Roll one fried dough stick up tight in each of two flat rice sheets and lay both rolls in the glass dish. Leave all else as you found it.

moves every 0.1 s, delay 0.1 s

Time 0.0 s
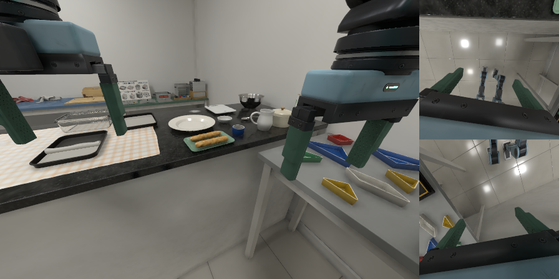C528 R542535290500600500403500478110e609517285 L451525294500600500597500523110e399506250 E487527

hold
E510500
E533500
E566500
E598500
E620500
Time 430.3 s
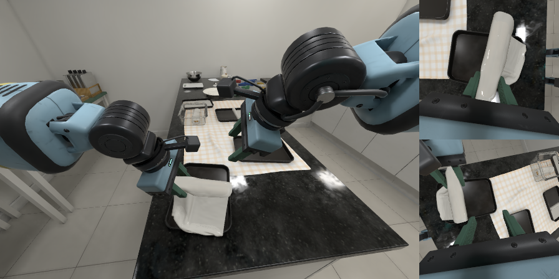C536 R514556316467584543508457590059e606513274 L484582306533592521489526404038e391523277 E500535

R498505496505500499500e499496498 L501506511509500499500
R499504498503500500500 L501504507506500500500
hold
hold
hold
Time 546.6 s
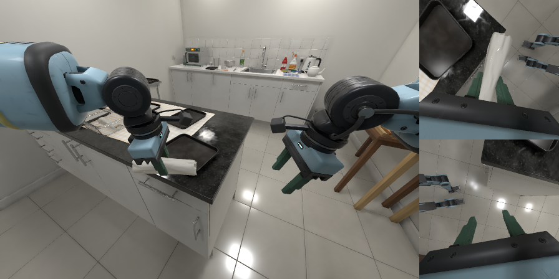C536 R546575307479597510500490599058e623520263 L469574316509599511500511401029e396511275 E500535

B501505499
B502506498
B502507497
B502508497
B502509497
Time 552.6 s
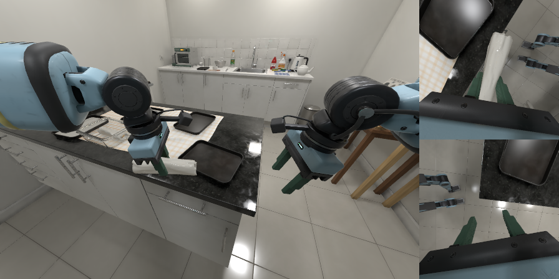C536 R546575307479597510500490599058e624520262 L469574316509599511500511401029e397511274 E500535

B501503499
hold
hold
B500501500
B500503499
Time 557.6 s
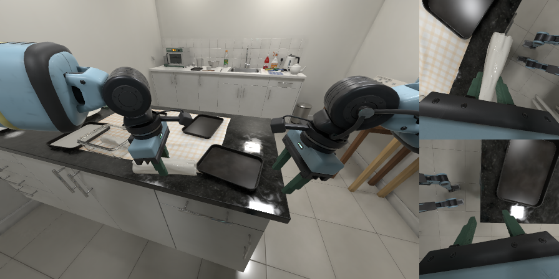C536 R545575307479597510500490599058e623520263 L469574316509599511500511401029e396511275 E500535

B502507498
B502508497
B502508497
B502509497
B503510497
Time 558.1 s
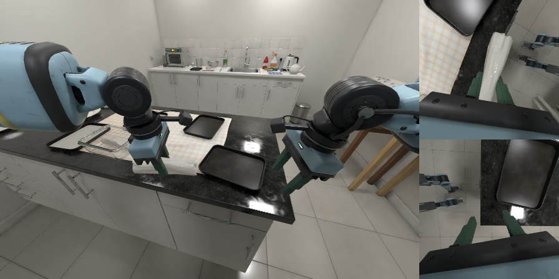C536 R546575307479597510500490599058e624520263 L469574316509599511500511401029e397511275 E500535

B503510496
B503510496
B503509496
B502509497
B502509497
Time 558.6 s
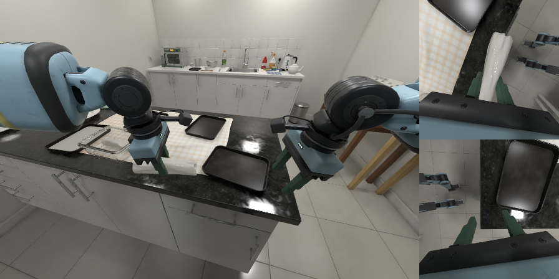C536 R546575307479597510500490599058e624520262 L469574316509599511500511401029e397511275 E500535

B502508497
B502507498
B502505498
B501504498
B501503499
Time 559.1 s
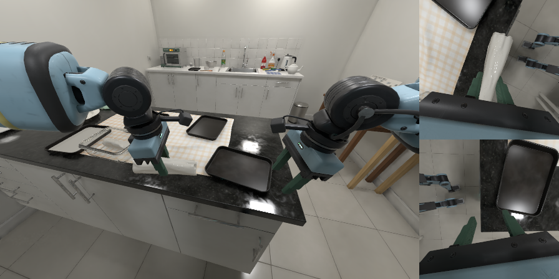C536 R546575307479597510500490599058e624520262 L469575316509599511500511401029e397511275 E500535

hold
hold
B500501499
B500503499
B501505498
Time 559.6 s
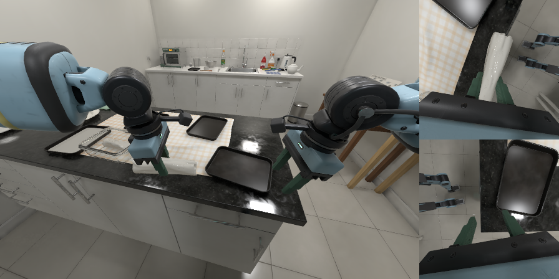C536 R546575307479597510500490599058e623520263 L469574316509599511500511401029e396511275 E500535

B502506498
B502507498
B502508498
B502508497
B502509496
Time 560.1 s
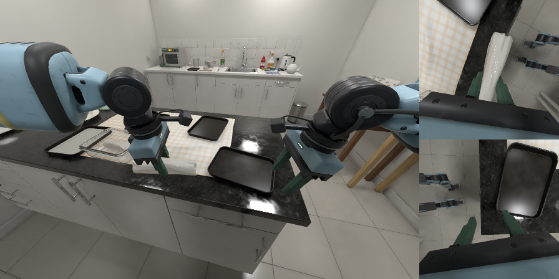C536 R546575307479597510500490599058e624520262 L469574316509599511500511401029e397511275 E500535

B503510496
B503510497
B503510497
B503509496
B502509496
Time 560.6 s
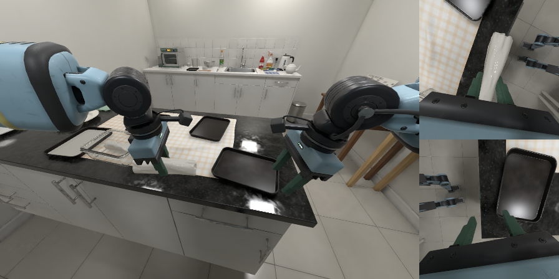C536 R546575307479597510500490599058e624520262 L469574316509599511500511401029e397511274 E500535

B502509497
B502509497
B502507497
B502506498
B502505499
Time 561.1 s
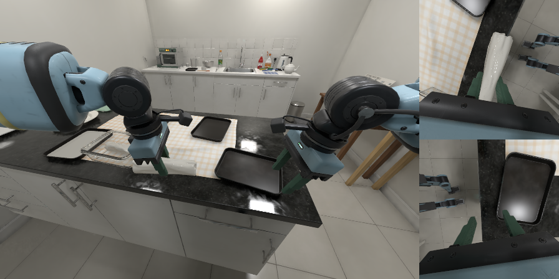C536 R546575307479597510500490599058e624520262 L469575316509599511500511401029e397511275 E500535

B501504499
B500503499
hold
hold
hold
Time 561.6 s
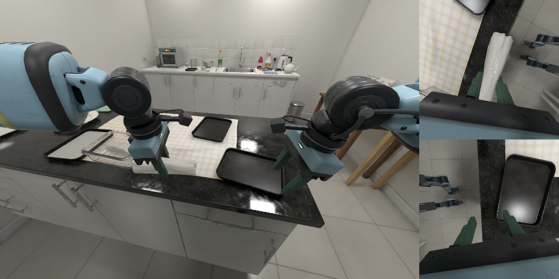C536 R546575307479597510500490599058e624520263 L469574316509599511500511401029e396512275 E500535

B501501499
B501502499
B501503499
B501503499
B501504499
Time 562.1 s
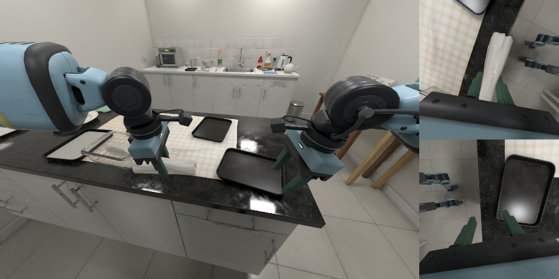C536 R546575307479597510500490599058e624520262 L469574316509599511500511401029e396511275 E500535

B501505498
B501505498
B502505498
B502506498
B502507498
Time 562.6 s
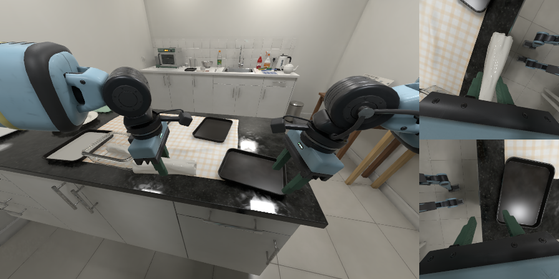C536 R546575307479597510500490599058e624520263 L469574316509599511500511401029e397511275 E500535

B502507498
B502507497
B502508497
B502509497
B502509497
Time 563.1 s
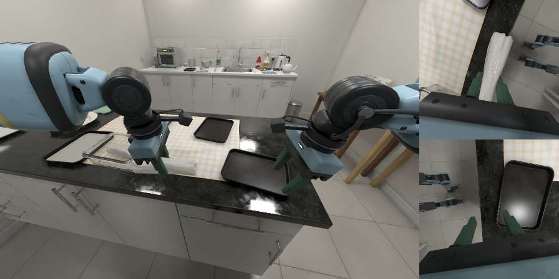C536 R546575307479597510500490599058e624520262 L469574316509599511500511401029e396511275 E500535

B503510496
B503510496
B503511496
B503511496
B503512496
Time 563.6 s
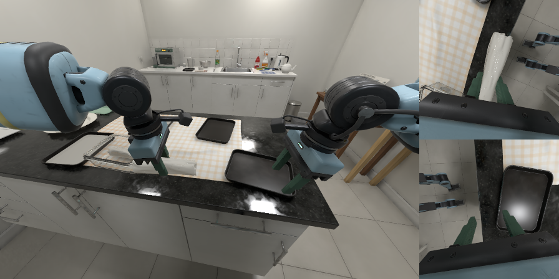C536 R546575307479597510500490599058e624520262 L469574316509599511500511401029e397511274 E500535

B503512496
B503512496
B504513495
B504513495
B504514495
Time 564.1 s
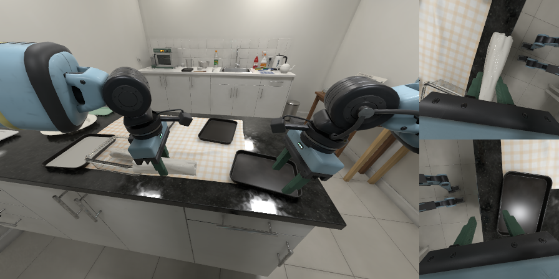C536 R546575307479597510500490599058e624520263 L469574316509599511500511401029e397511274 E500535

B504514495
B504514495
B504514495
B504515495
B504516494
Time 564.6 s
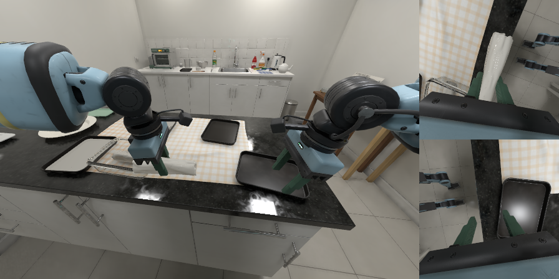C536 R546575307479597510500490599058e624520262 L469574316509599511500511401029e397511274 E500535

B504516494
B504516494
B504516495
B505516494
B505516494
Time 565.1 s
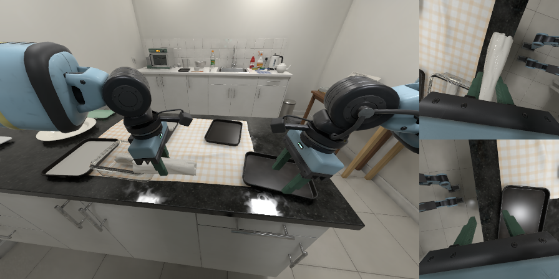C536 R546575307479597510500490599058e624520262 L469574316509599511500511401029e397511274 E500535

B504516494
B504516494
B505517494
B505517494
B505517494
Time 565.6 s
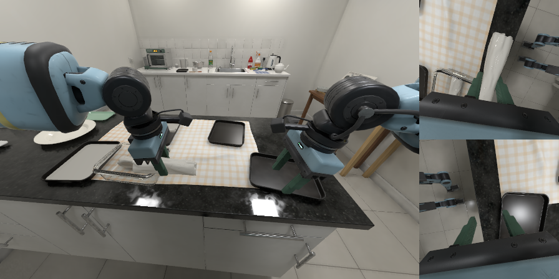C536 R546575307479597510500490599058e624520263 L469574316509599511500511401029e397512274 E500535

B505517494
B504517494
B504517494
B505518494
B505518494
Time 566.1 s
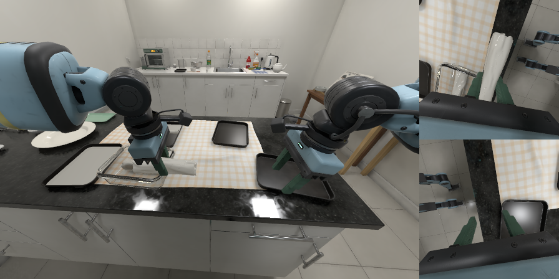C536 R546575307479597510500490599058e624520263 L469574316509599511500511401029e397511274 E500535

B505517494
B505517494
B505517494
B504517494
B504516494
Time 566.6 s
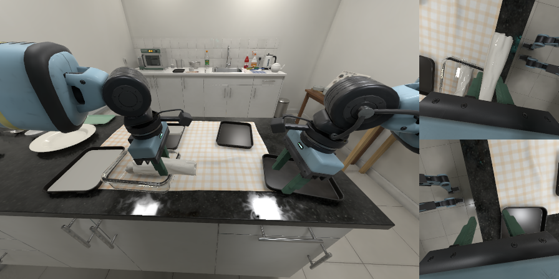C536 R546575307479597510500490599058e624520262 L469574316509599511500511401029e397511274 E500535

B505516494
B505517494
B504517494
B504516494
B504516494
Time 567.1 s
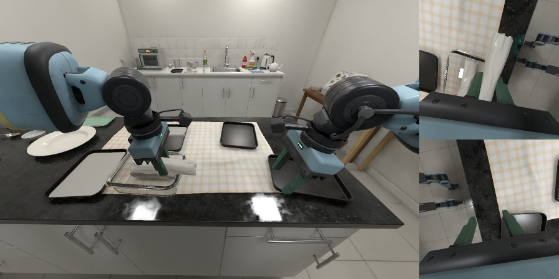C536 R546575307479597510500490599058e624520262 L469575316509599510500510401029e397511274 E500535

B505516494
B505515494
B504515495
B504515495
B504514495
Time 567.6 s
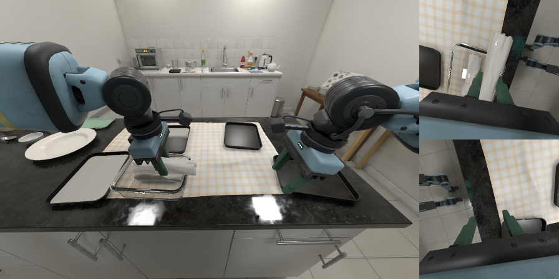C536 R546575307479597510500490599058e624520262 L469575316509599510500510401029e397511274 E500535

B504514495
B504514495
B503514495
B503513495
B503513495
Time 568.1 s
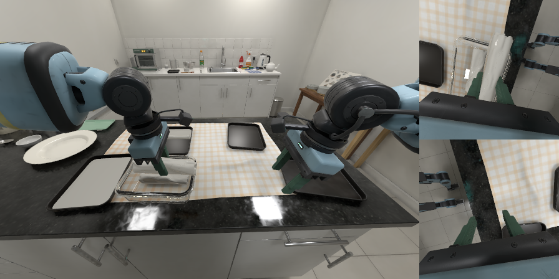C536 R546575307479597510500490599058e624520262 L469575316509599510500510401029e397511274 E500535

B504512496
B504512496
B503511496
B503511496
B503511496
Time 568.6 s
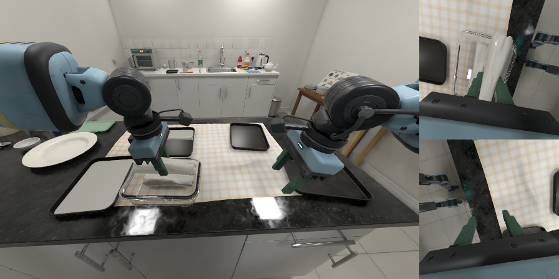C536 R546575307479597510500490599058e624520262 L469575316509599510500510401029e397511274 E500535

B503510496
B502509497
B502509497
B502509497
B502508497
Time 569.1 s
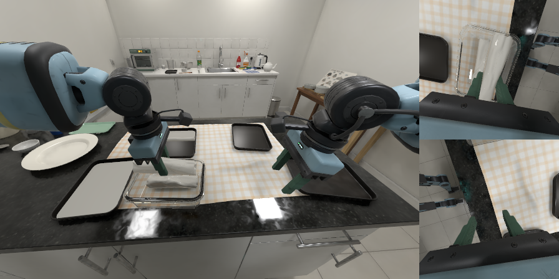C536 R546575307479597510500490599058e624520263 L469574316509599511500511401029e397512275 E500535

B502507497
B502507498
B502507498
B502506498
B502505498
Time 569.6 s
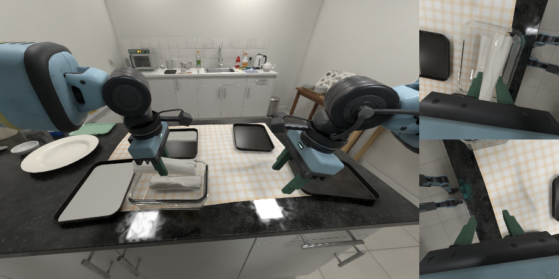C536 R546575307479597510500490599058e624520262 L469574316509599511500511401029e397511275 E500535

B501504498
B501504498
B501504499
B501503499
B500502499
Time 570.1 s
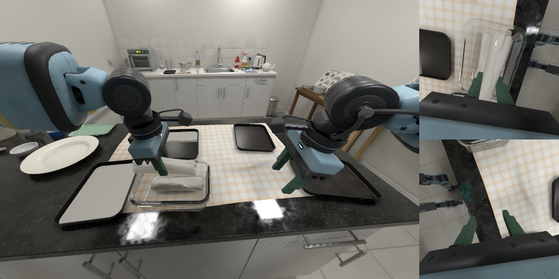C536 R546575307479597510500490599058e624520262 L469574316509599511500511401029e396511275 E500535

hold
B500501500
hold
hold
hold
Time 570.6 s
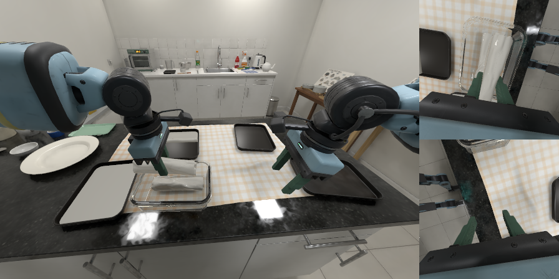C536 R546575307479597510500490599058e624520262 L469574316509599511500511401029e396511275 E500535

hold
L501503498499500500500
L502507496498499499500
L503510495497498499500
L504510495497498499500
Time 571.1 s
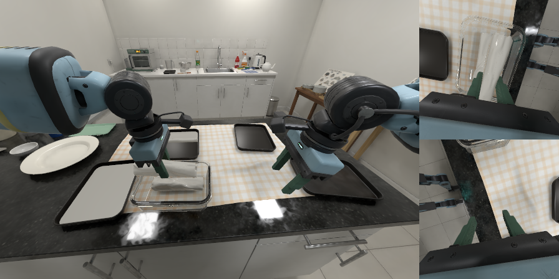C536 R546575307479597510500490599058e624520262 L470576314510599509501509400029e396512275 E500535

L504511494497498499500
L504513494497498499500
L503515495496498498500
L503516496496498498500
L502515497497499499500e502505504
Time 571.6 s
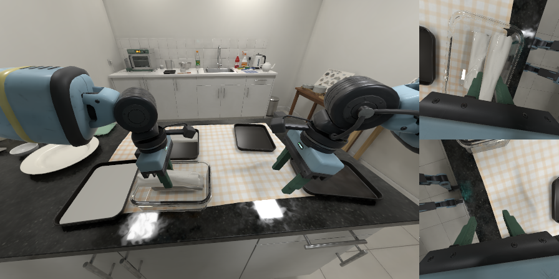C536 R546575307479597510500490599058e623520262 L472584312512599502505502400029e397516278 E500535

L502515497498500500500
L501513498498500500500
L500512499
L500510500499500500500
L500508499
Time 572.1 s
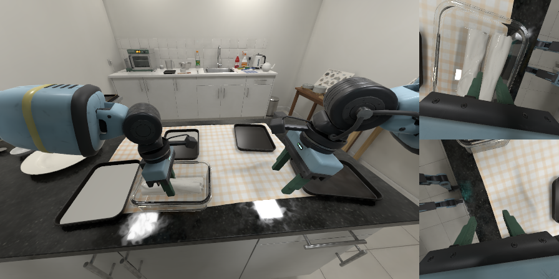C536 R546575307479597510500490599058e624520263 L473592311512599499506498400029e398520280 E500535

L500504499
hold
hold
L500500500
L501502500
L501505499499500500500
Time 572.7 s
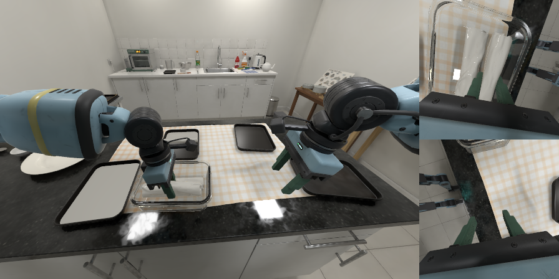C536 R546575307479597510500490599058e624520263 L473593310512599498506498400029e398521280 E500535

L500506499
L500505500
L500505500
L500505499
L500506500501500500500
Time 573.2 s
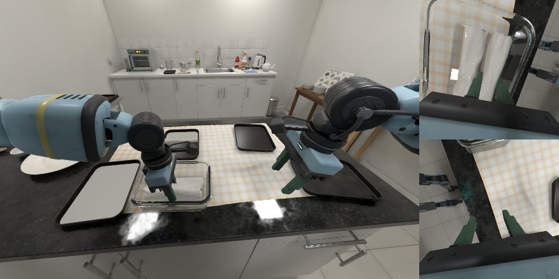C536 R546575307479597510500490599058e624520263 L473597310512599498506497400029e398522281 E500535

L500506501
L500505501502501500500e501499500
L501505501503501500500
L501505501504500500500
L500505501505500500500
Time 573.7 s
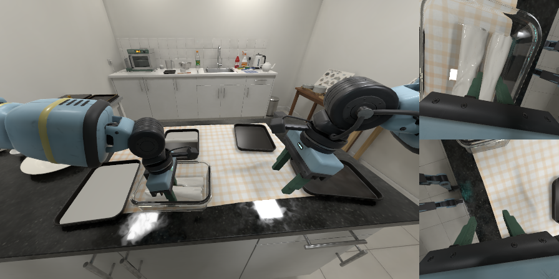C536 R546575307479597510500490599058e623520263 L473599311512599501505501400029e398523281 E500535

L500503501506500500500
L500502501505500500500
L500502501505500500500
L500502502505500500500
L499502501504500500500
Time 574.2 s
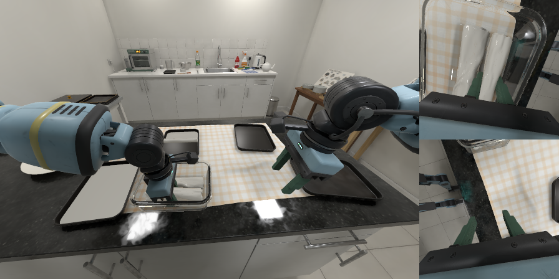C536 R546575307479597510500490599058e623520263 L473601311512599511505511401029e398522281 E500535

L500500500500500500500
L500500500500500500500
hold
hold
hold
